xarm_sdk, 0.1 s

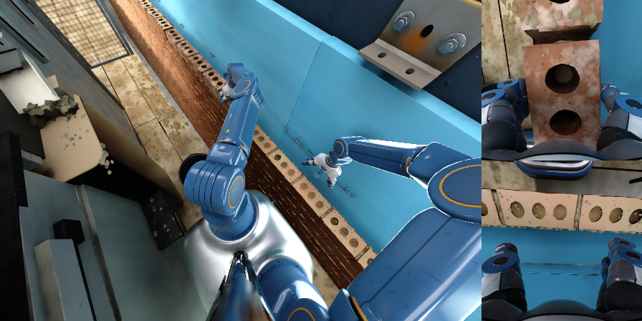R 444 61 657, 0 0 -100, 0 100 0, 115, tips 0 -72 116, 15 70 117, -15 70 117. L 410 729 599, 0 35 -94, 100 -1 0, 89, tips 0 58 115, 14 -53 117, -17 -52 117. Camera 16 50 1317, 25 35 -90, 82 -57 0
right.set_servo_cartesian([443.9, 61.1, 657.1, -180.0, 0.0, 180.0])
right.set_gripper_position(850)
right.move_thumb(0.0, -71.6, 115.8)
right.move_index(15.3, 70.4, 117.4)
right.move_middle(-15.3, 70.4, 117.4)
left.set_servo_cartesian([410.3, 729.0, 599.3, 180.0, -20.3, 89.6])
left.set_gripper_position(657)
left.move_thumb(0.0, 58.5, 115.3)
left.move_index(13.8, -53.0, 117.4)
left.move_middle(-16.8, -52.4, 117.3)

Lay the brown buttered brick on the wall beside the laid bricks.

right.set_servo_cartesian([443.7, 61.1, 657.2, -180.0, 0.0, 180.0])
left.set_servo_cartesian([406.7, 730.5, 607.9, 179.7, -20.3, 89.7])
left.set_gripper_position(713)
left.move_thumb(0.0, 62.5, 115.3)
left.move_index(13.8, -60.0, 117.4)
left.move_middle(-16.8, -59.5, 117.3)
